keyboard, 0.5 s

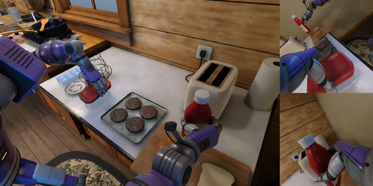R 158 423 336, 4 43 90, 100 -2 -3, 69, tips 15 6 125, 20 90 125, 4 90 126, -13 86 122. L -270 510 640, -4 99 11, -76 -11 64, 94, tips 15 7 124, 21 -103 125, 4 -101 125, -13 -101 122. Camera 613, -5 65 76, 100 7 0

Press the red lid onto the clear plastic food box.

R> x15 L> a7 f23 w8 x15
